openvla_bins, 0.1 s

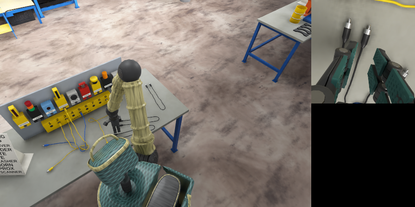R -303 196 1599, -2 65 76, -33 -72 61, 30. Base. Camera 1433, 1 -65 -76

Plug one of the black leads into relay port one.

129 130 132 128 127 127 68 128 128 128
